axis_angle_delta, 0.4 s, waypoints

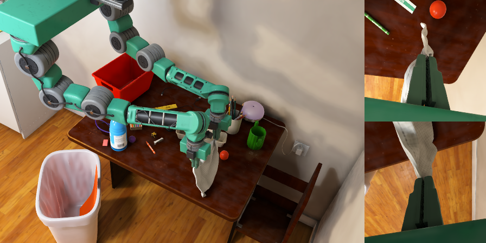R 608 -91 946, 11 0 -99, 99 0 11, 1. L 606 113 927, 11 0 -99, 99 1 11, 3. Base. Camera 963 -1022 2184, -30 64 -70, 87 49 7

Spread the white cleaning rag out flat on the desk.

right position: -5.0 0.0 -4.3; rotation: -0.01 1.00 0.04 2.2; gripper: 0.0
left position: -4.6 0.0 -4.3; rotation: 0.00 0.99 -0.11 2.4; gripper: 0.0
base: 0.0 0.0 0.0
